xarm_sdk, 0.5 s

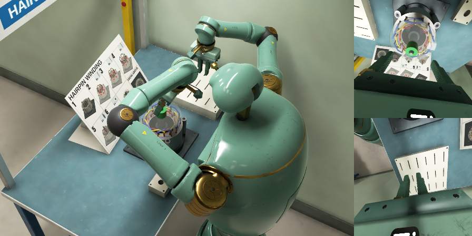R 352 -331 228, 0 0 -100, 100 0 0, 18. L 385 -76 252, 37 -1 -93, 0 100 -1, 100. Base. Camera -148 823 1334, 31 -59 -74, -87 -49 2
right.set_servo_cartesian([352.3, -331.3, 228.2, 180.0, 0.0, 90.2])
right.set_gripper_position(143)
left.set_servo_cartesian([385.3, -76.0, 252.1, -179.3, 21.9, 180.0])
left.set_gripper_position(773)
base.move(0.0, 0.0, 0.0)

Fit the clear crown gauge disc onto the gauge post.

right.set_servo_cartesian([352.4, -331.1, 228.2, 180.0, 0.0, 90.2])
left.set_servo_cartesian([329.9, -57.5, 272.5, -179.5, 21.6, 180.0])
base.move(0.0, 0.1, 0.0)
